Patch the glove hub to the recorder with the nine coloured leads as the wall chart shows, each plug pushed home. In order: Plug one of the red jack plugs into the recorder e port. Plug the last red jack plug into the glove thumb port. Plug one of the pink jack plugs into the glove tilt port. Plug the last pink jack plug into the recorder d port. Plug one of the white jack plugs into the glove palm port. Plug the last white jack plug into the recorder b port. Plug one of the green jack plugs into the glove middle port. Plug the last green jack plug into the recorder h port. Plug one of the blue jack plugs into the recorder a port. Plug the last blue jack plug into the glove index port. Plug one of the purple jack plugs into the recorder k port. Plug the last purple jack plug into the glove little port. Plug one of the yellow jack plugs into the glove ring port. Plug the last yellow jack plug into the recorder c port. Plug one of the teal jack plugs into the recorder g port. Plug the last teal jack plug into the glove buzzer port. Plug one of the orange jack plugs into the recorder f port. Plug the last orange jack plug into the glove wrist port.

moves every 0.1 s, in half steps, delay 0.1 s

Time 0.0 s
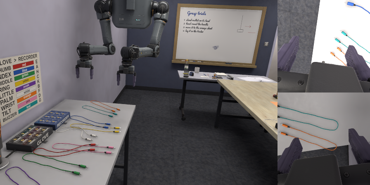C517 R402591633500600500401500512094e436544712 L481591593500600500401500512094e527539671

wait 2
Re489502513
Re482502522
Re484502518
hold
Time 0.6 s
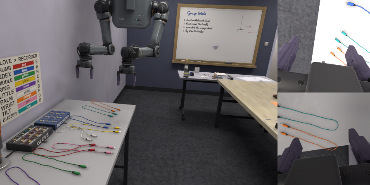C517 R402591633500600500401500512094e434544714 L481591593500600500401500512094e527539671

hold
hold
B500499503
B500498509
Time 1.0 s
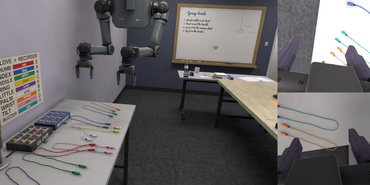C517 R402591633500600500401500512094e433544715 L481591593500600500401500511094e527539671

B501497517
B501495525
B502492532
B502491540
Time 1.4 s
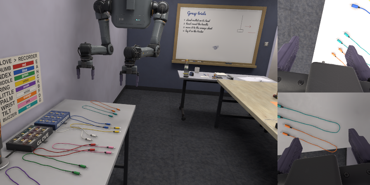C517 R405591629500600500400500507094e432544713 L486591593500600500400500507094e528539673

B502490547
B502488553
B503487558
B504486564
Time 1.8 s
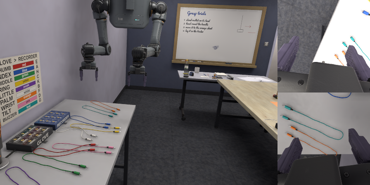C517 R414591619500600500400500493094e428544705 L499591594500600500400500493094e529539680

B504485569
B504484573
B504483576
B504483578
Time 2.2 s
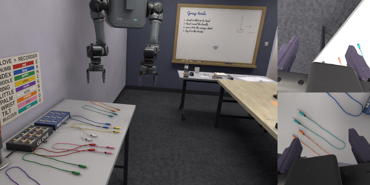C517 R431591603500600500405500469094e425544692 L519591600500600500405500469094e529539689

B504483580
B505482581
B505482582
B505482580
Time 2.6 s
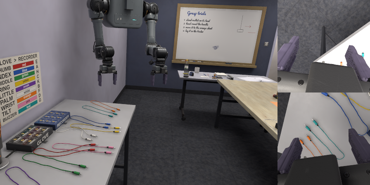C517 R453591592500600500415500447094e425544677 L539591611500600500416500447094e526539699

B504483579
B504484576
B504484573
B504484570
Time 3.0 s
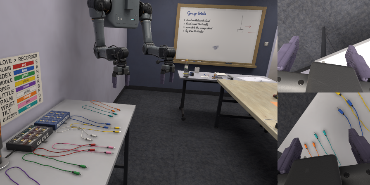C517 R476591587500600500431500428094e428544663 L555591626500600500431500428094e521539709

B503486566
B503487560
B503488554
B503489548
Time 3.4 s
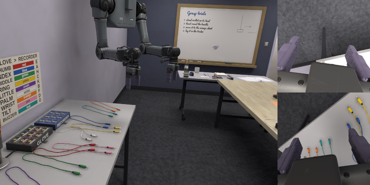C517 R495591587500600500446500416094e434544651 L565591641500600500446500416094e515539716

B502491541
B501493534
B501494527
B501496519
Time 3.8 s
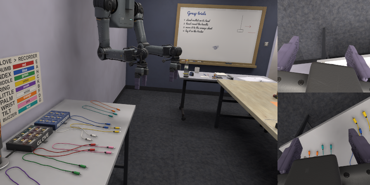C517 R506591589500600500457500410094e438544645 L570591651500600500457500410094e511539719

B501498511
hold
hold
hold
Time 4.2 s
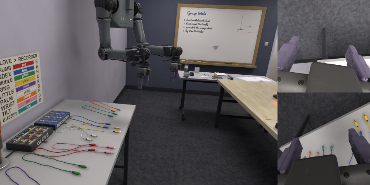C517 R509591590500600500459500409094e440544643 L571591653500600500459500409094e510539720

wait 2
R501500498
R501498492500504500500
R500496481499508497500
R500494468497510495500
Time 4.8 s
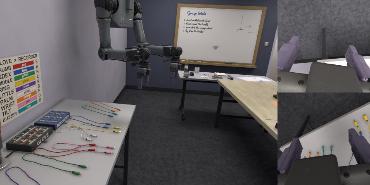C517 R509591589500600500459500409094e440544643 L571591653500600500459500409094e510539720

R501492454496516494500
R503488442496522492500
R503482429495524490500
R502478418494528487500
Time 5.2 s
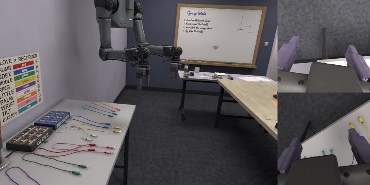C517 R509589579505600497447500415094e442545640 L571591653500600500459500409094e510539720

R500472405492534485500
R498462392491538482500
R496452379489542477500e522498459
R495444370486546472500e525496458
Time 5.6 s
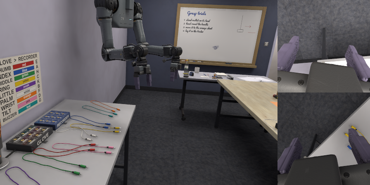C517 R509583558514598490428503431094e448545634 L571591653500600500459500409094e510539720

R487434361485550470500e535494457
R480422356484552465500e542490455
R470414355480554464500
R455412356478556463500
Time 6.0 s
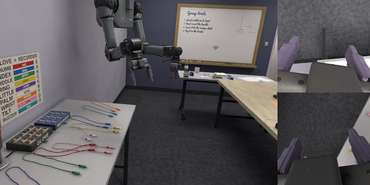C517 R507569528530591472410517461094e457543624 L571591653500600500459500409094e510539720

R434414362481560462500e554476457
R414420372481564462500e558470458
R395430385483568463500e556468458
R374446403489572465500e555464455
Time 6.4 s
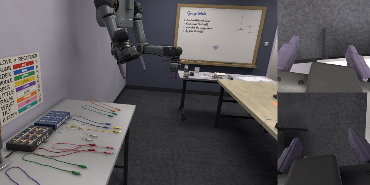C517 R493550498535576445409542499094e469537614 L571591653500600500459500409094e510539720

R360468428494576466500e555458455
R355494456500578468500e554452457
R359524487509580467500e554446459
R374552519517578468500e554440459
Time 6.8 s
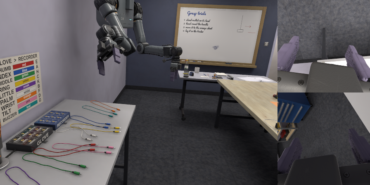C517 R467542482520566427431562536094e482527604 L571591653500600500459500409094e510539720

R400572547527574469500e552432456
R434580566534566469500e547426453
R470574572537556470500e540418448
R499556565538546475500e532412443
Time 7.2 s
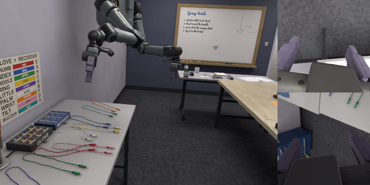C517 R441557490496577436486563576094e494513594 L571591653500600500459500409094e510539720

R515524543533534477500e519404437
R518494515526524479500e505398428
R510466489518516483500e490392423
R497446470513510485500e475390422
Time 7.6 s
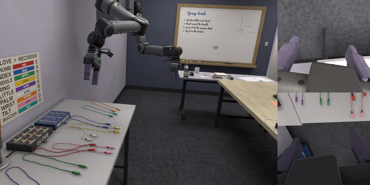C517 R443563500497590457519543588094e499492581 L571591653500600500459500409094e510539720

R482434460508506488500e456386422
R468434458506504489500e447394432
R461440466506502489500e434398438 Le500498500
R460448476508502488500e423402445
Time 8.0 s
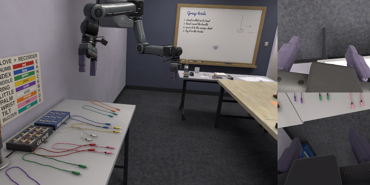C517 R440550492504593463527534590094e490468565 L571591653500600500459500409094e510539720

R461458485509500484500e415416453
R463468492509498484500e411426462
R466478501510496482500e407436469
R470486507511494480500e404446477
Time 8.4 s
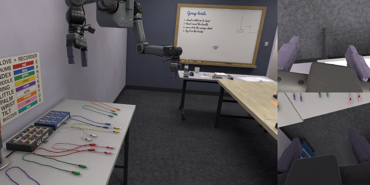C517 R431541488514594470530525592094e472449554 L571591653500600500459500409094e510539720

R475494513509492480500e403456482
R482502517509492478500e403470487
R489508522509490478500e404478491
R494514523508488477500e409488495
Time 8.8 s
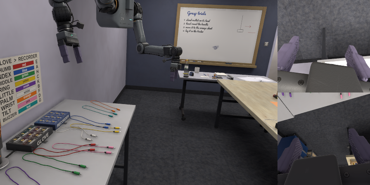C517 R426539491530593478528513595094e451439550 L571591653500600500459500409094e510539720

R502518526508486477500e414498499
R508520528508486477500e420508501
R512520527506486477500e428518501
R516522527504484476500e435524504
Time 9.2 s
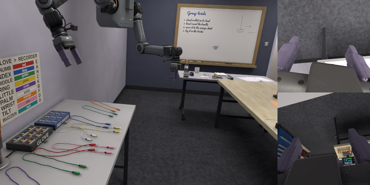C517 R426543496548587488520503598094e432438549 L571591653500600500459500409094e510539720

R521524526503484478500e441526506
R527522528503486478500e445526507
R529520527501486479500e452530505
R530520525500486481500e458532505
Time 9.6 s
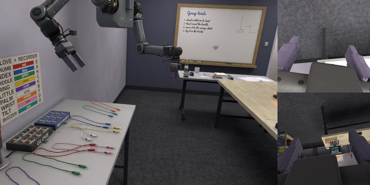C517 R431548502563578496508498600094e418444550 L571591653500600500459500409094e510539720

R528518522500486481500e466536506
R528516522499488483500e471532505
R529514520501488485500
R528510518501490485500
